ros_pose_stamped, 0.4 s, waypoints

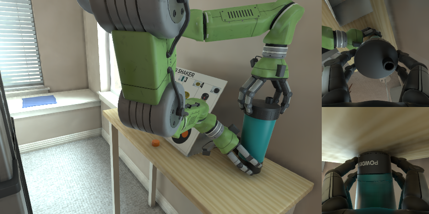R 552 -147 29, 60 -50 -62, 64 77 0, 69, tips 18 -45 147, 18 40 146, -18 40 147, -18 -43 147. L 552 -148 216, -1 0 -100, 90 -44 -1, 88, tips 18 54 147, 18 -50 147, -18 -49 147, -18 52 146. Base. Camera -41 -446 420, 55 76 -35, 82 -57 5
right_pose: {position: {x: 0.5518, y: -0.1468, z: 0.0285}, orientation: {x: 0.305, y: 0.846, z: -0.150, w: 0.411}}
right_gripper: {position: 0.0691}
right_thumb: {thumb_x: 0.0184, thumb_y: -0.0447, thumb_z: 0.1467}
right_index: {index_x: 0.0184, index_y: 0.0404, index_z: 0.1462}
right_middle: {middle_x: -0.0184, middle_y: 0.0397, middle_z: 0.1466}
right_ring: {ring_x: -0.0184, ring_y: -0.0430, ring_z: 0.1466}
left_pose: {position: {x: 0.5523, y: -0.1476, z: 0.2157}, orientation: {x: -0.848, y: -0.530, z: 0.004, w: 0.001}}
left_gripper: {position: 0.0876}
left_thumb: {thumb_x: 0.0185, thumb_y: 0.0540, thumb_z: 0.1473}
left_index: {index_x: 0.0184, index_y: -0.0495, index_z: 0.1468}
left_middle: {middle_x: -0.0184, middle_y: -0.0487, middle_z: 0.1467}
left_ring: {ring_x: -0.0184, ring_y: 0.0522, ring_z: 0.1465}
base: {forward: 0.0000, left: 0.0000, turn_left: 0.000}

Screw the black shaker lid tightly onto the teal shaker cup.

right_pose: {position: {x: 0.5518, y: -0.1476, z: 0.0285}, orientation: {x: 0.303, y: 0.846, z: -0.149, w: 0.413}}
right_gripper: {position: 0.0545}
right_thumb: {thumb_x: 0.0184, thumb_y: -0.0318, thumb_z: 0.1459}
right_index: {index_x: 0.0184, index_y: 0.0170, index_z: 0.1424}
right_middle: {middle_x: -0.0184, middle_y: 0.0173, middle_z: 0.1420}
right_ring: {ring_x: -0.0184, ring_y: -0.0159, ring_z: 0.1418}
left_pose: {position: {x: 0.5533, y: -0.1480, z: 0.2146}, orientation: {x: -0.997, y: -0.076, z: 0.003, w: 0.000}}
left_gripper: {position: 0.0731}
left_thumb: {thumb_x: 0.0183, thumb_y: 0.0489, thumb_z: 0.1477}
left_index: {index_x: 0.0184, index_y: -0.0366, index_z: 0.1467}
left_middle: {middle_x: -0.0184, middle_y: -0.0359, middle_z: 0.1466}
left_ring: {ring_x: -0.0184, ring_y: 0.0348, ring_z: 0.1464}
base: {forward: 0.0001, left: -0.0004, turn_left: 0.000}
